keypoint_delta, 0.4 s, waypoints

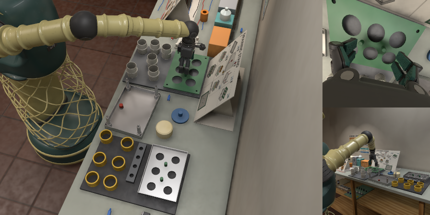R 122 1264 1167, -1 100 -1, -28 -1 -96, 99. Camera 1354, -1 82 58, 100 1 0

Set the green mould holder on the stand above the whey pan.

R506542512501499500503500499
